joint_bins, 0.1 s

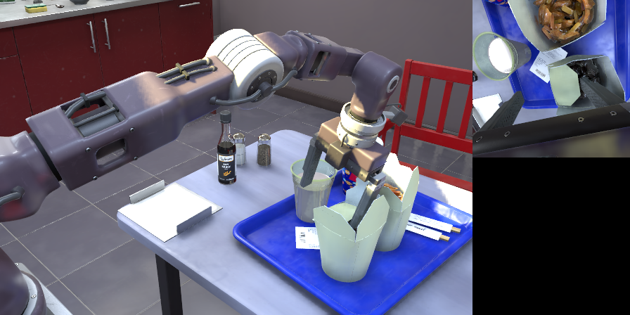R joints 12 74 23 34 -7 73 1, 682 -46 134, 3 25 -97, -8 -96 -26, 110. Camera 50 -418 597, 64 61 -46, 69 -72 -1

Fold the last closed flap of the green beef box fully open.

128 128 128 128 128 128 128 255
